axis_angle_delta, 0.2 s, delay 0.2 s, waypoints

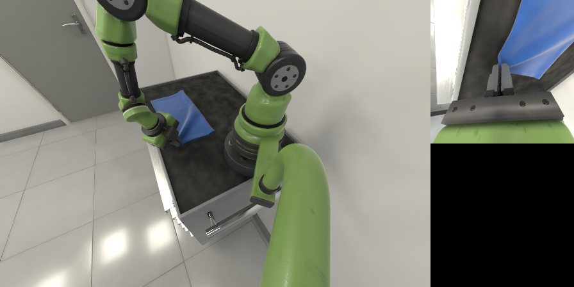R 253 53 30, -16 -33 -93, -9 -93 34, 3. Camera 24 308 401, 20 -60 -78, -95 -31 0

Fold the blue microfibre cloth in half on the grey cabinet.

position: 0.0 0.1 -0.5; rotation: 0.60 0.66 -0.44 0.6; gripper: 0.0
